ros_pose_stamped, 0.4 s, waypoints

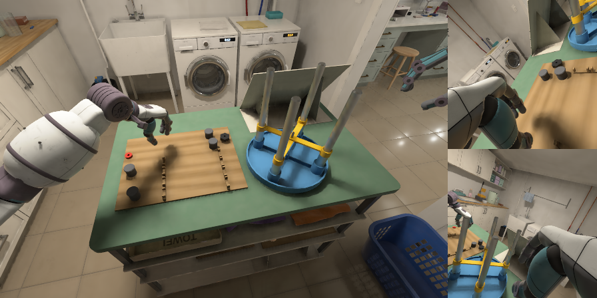R 698 -433 352, 11 38 -92, 75 57 33, 41, tips 21 27 153, 30 88 155, 6 89 154. L 749 310 97, 6 6 -100, -93 36 -4, 42, tips 22 -27 153, 30 -90 155, 6 -89 154. Base. Head 6 46. Camera 199 8 618, 69 7 -72, 10 -99 0
right_pose: {position: {x: 0.6981, y: -0.4334, z: 0.3522}, orientation: {x: -0.418, y: -0.885, z: -0.201, w: 0.031}}
right_gripper: {position: 0.0406}
right_thumb: {thumb_x: 0.0214, thumb_y: 0.0274, thumb_z: 0.1533}
right_index: {index_x: 0.0297, index_y: 0.0882, index_z: 0.1546}
right_middle: {middle_x: 0.0059, middle_y: 0.0886, middle_z: 0.1543}
left_pose: {position: {x: 0.7491, y: 0.3103, z: 0.0972}, orientation: {x: -0.564, y: 0.824, z: 0.007, w: 0.044}}
left_gripper: {position: 0.0422}
left_thumb: {thumb_x: 0.0215, thumb_y: -0.0270, thumb_z: 0.1531}
left_index: {index_x: 0.0300, index_y: -0.0898, index_z: 0.1545}
left_middle: {middle_x: 0.0058, middle_y: -0.0894, middle_z: 0.1543}
base: {forward: 0.0000, left: 0.0000, turn_left: 0.000}
head: {pan: 0.101, tilt: 0.799}

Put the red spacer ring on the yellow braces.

right_pose: {position: {x: 0.6984, y: -0.4338, z: 0.3522}, orientation: {x: -0.418, y: -0.885, z: -0.200, w: 0.031}}
right_thumb: {thumb_x: 0.0216, thumb_y: 0.0274, thumb_z: 0.1533}
right_index: {index_x: 0.0297, index_y: 0.0880, index_z: 0.1542}
right_middle: {middle_x: 0.0059, middle_y: 0.0882, middle_z: 0.1544}
left_pose: {position: {x: 0.7115, y: 0.4530, z: 0.0717}, orientation: {x: -0.567, y: 0.813, z: 0.058, w: 0.122}}
left_gripper: {position: 0.0421}
left_thumb: {thumb_x: 0.0217, thumb_y: -0.0269, thumb_z: 0.1530}
left_index: {index_x: 0.0300, index_y: -0.0896, index_z: 0.1545}
left_middle: {middle_x: 0.0058, middle_y: -0.0888, middle_z: 0.1544}
